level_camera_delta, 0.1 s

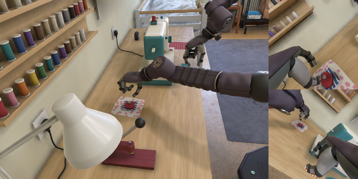R 265 512 990, 0 100 0, -98 0 19, 16, tips 15 19 139, 15 65 140, 7 35 80, -9 32 71, -22 32 63. L -74 581 870, -32 94 13, 86 34 -38, 35, tips 15 -15 140, 23 -65 140, 6 -66 140, -9 -32 70, -22 -32 62. Camera 674, -5 55 84, 100 8 0

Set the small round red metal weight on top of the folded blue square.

R500500500500500500501t500500500m500500500r500500500l500500499 L534467478501500500497t500497499i500500500m500499500r500500500l500500500
